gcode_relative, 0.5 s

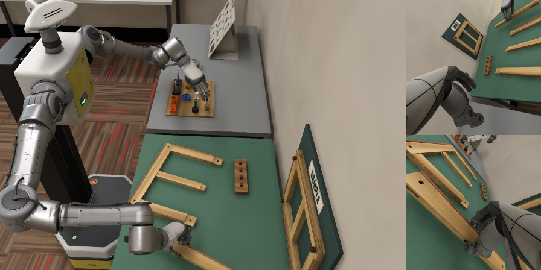R 564 -558 66, 29 -9 -95, 45 89 5, 36, tips 14 24 134, 26 75 136, 6 76 135, -11 46 60. L 597 113 218, 30 8 -95, -62 77 -14, 64, tips 12 -11 134, 26 -91 136, 7 -90 135, -11 -43 71. Base. Camera 656 -1122 1137, -3 72 -69, 100 4 1

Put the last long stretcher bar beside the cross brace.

T1 G91 G1 X28.4 Y67.1 Z-1.4 A-0.1 B0.2 C-20.1 S20.5
T2 G91 G1 X-0.1 Y0.3 Z0.0 A0.0 B0.0 C0.0 S63.1
